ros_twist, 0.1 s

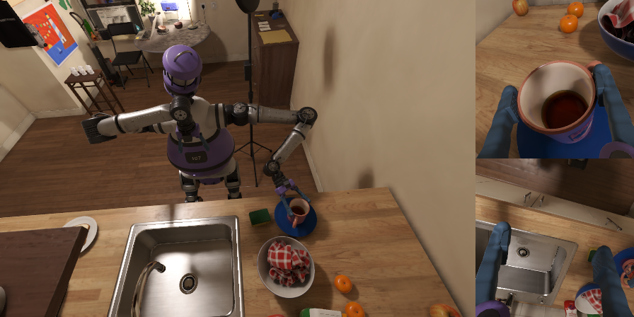R 305 47 335, 0 0 -100, 0 100 0, 100. L 507 482 119, 77 50 -41, 54 -84 0, 89. Camera 925 241 1004, -63 -1 -78, 6 100 -6

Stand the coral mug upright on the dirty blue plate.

right_twist: {linear: {x: 0.000, y: 0.000, z: 0.000}, angular: {x: 0.00, y: 0.00, z: 0.00}}
right_gripper: {position: 0.100}
left_twist: {linear: {x: -0.004, y: 0.007, z: -0.032}, angular: {x: 0.00, y: 0.00, z: 0.00}}
left_gripper: {position: 0.080}
